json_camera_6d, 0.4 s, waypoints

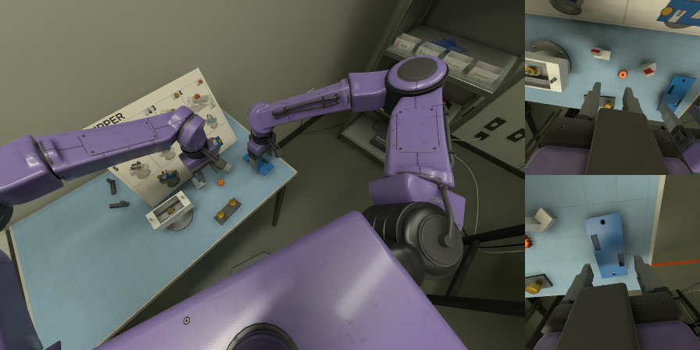R -2 -60 699, 0 50 87, 66 -65 37, 76. L -178 -5 603, 0 51 86, 72 -59 35, 42. Camera 627, 0 -50 -87
{"right": {"position": [-0.002, -0.060, 0.699], "rotation": [-0.748, -0.576, 0.331, 0.664, -0.648, 0.373], "gripper": 0.076}, "left": {"position": [-0.178, -0.005, 0.603], "rotation": [-0.690, -0.623, 0.367, 0.724, -0.593, 0.353], "gripper": 0.042}}

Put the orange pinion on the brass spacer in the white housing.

{"right": {"position": [-0.002, -0.060, 0.699], "rotation": [-0.748, -0.576, 0.331, 0.664, -0.647, 0.374], "gripper": 0.076}, "left": {"position": [-0.159, 0.019, 0.682], "rotation": [-0.687, -0.629, 0.364, 0.727, -0.595, 0.344], "gripper": 0.042}}
